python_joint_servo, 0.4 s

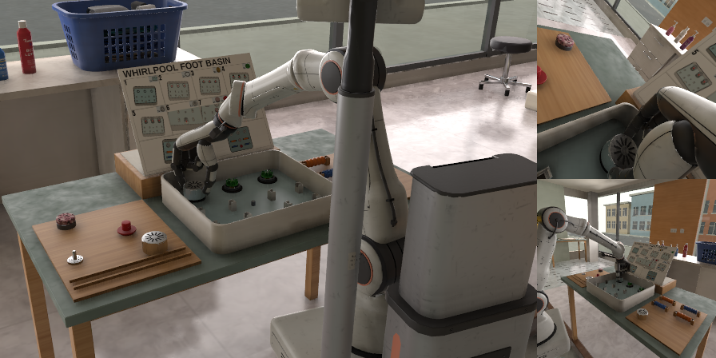R joints -12 15 103 25 38 -64, 650 219 52, 2 3 -100, 75 66 3, 30, tips 21 30 176, 21 102 178, 9 61 97, -14 57 87, -30 57 78. Torso joints 347. Base. Camera -795 582 754, 84 -34 -42, -36 -93 2
arm.servo_j([-0.212, 0.254, 1.791, 0.438, 0.666, -1.110])
arm.gripper.move(0.030)
arm.move_thumb(0.021, 0.030, 0.176)
arm.move_index(0.021, 0.102, 0.178)
arm.move_middle(0.009, 0.061, 0.097)
arm.move_ring(-0.014, 0.057, 0.087)
arm.move_little(-0.030, 0.057, 0.078)
torso.move(0.347)
base.move(0.000, 0.000, 0.000)

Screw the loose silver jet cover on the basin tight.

arm.servo_j([-0.294, 0.196, 1.866, 0.065, 0.473, -0.374])
arm.gripper.move(0.015)
arm.move_thumb(0.023, 0.049, 0.173)
arm.move_index(0.023, 0.084, 0.174)
arm.move_middle(0.009, 0.061, 0.092)
arm.move_ring(-0.015, 0.059, 0.081)
arm.move_little(-0.030, 0.059, 0.073)
